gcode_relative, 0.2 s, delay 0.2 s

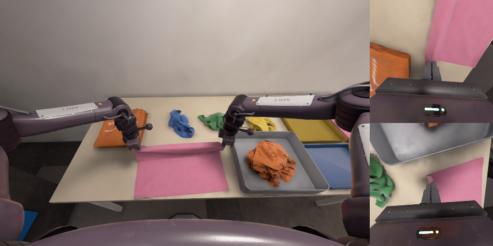R 505 -212 129, 0 0 -100, -99 16 0, 2. L 484 246 130, 0 0 -100, -97 -23 0, 2. Base. Head 0 50. Camera 134 0 756, 64 0 -77, 0 -100 0

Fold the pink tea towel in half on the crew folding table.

T1 G91 G1 X-23.2 Y-0.5 Z3.3 A0.2 B-0.1 C6.5 S0.0
T2 G91 G1 X-23.0 Y-0.1 Z3.3 A0.4 B-0.2 C-7.0 S0.0
